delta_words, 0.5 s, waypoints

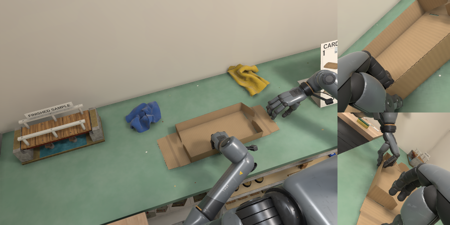R 414 941 731, -33 94 -10, -90 -35 -25, 51, tips 17 15 123, 27 81 125, 6 82 124, -16 80 121. L 158 1003 608, -1 100 5, 22 5 -97, 0, tips 17 -39 123, 24 -51 125, 6 -50 123, -13 -48 121. Camera 1027, -5 77 63, 100 7 0

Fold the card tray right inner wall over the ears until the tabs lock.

R left 9 down 14 near 21 tipnear 2 cw 1 tipleft 8 close 1t500499500i500498500m500498500r500500500 L left 28 up 12 near 8 cw 4t505464480i498525487m500507496r500505498
